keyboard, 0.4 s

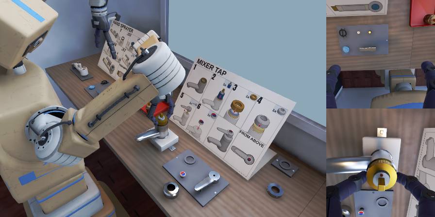R -4 566 658, 0 100 0, 78 0 63, 39, tips 0 -27 145, 0 29 146. L -247 407 928, 0 100 0, 64 0 -77, 126, tips 0 75 146, 0 -74 147. Base. Camera 677, 0 62 79, 100 0 0

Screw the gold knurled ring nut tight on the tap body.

R> w1 z10 thumb 0 -40 16 index 0 54 27
